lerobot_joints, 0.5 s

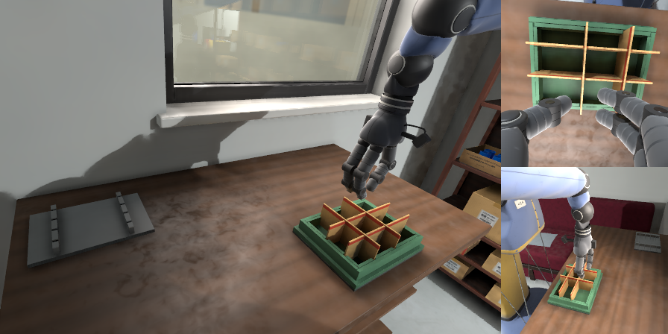R joints 128 52 -123 135 -72 15 80, 551 -275 140, 0 3 -100, 3 100 3, 32, tips 0 -28 177, 15 27 178, -15 26 178. Torso joints 630. Camera 264 282 447, 70 -54 -46, -56 -82 11
{"j1.pos": 127.9, "j2.pos": 52.3, "j3.pos": -122.6, "j4.pos": 134.9, "j5.pos": -71.9, "j6.pos": 14.7, "j7.pos": 80.4, "grip.pos": 21, "thumb_x.pos": 0.0, "thumb_y.pos": -28.3, "thumb_z.pos": 176.9, "index_x.pos": 15.2, "index_y.pos": 26.5, "index_z.pos": 178.3, "middle_x.pos": -15.2, "middle_y.pos": 26.5, "middle_z.pos": 178.3, "t1.pos": 630.4}

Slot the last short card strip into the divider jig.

{"j1.pos": 132.7, "j2.pos": 51.7, "j3.pos": -120.1, "j4.pos": 136.4, "j5.pos": -74.4, "j6.pos": 21.0, "j7.pos": 82.7, "grip.pos": 40, "thumb_x.pos": 0.0, "thumb_y.pos": -45.8, "thumb_z.pos": 177.0, "index_x.pos": 15.2, "index_y.pos": 44.4, "index_z.pos": 178.4, "middle_x.pos": -15.2, "middle_y.pos": 44.4, "middle_z.pos": 178.4, "t1.pos": 631.6}
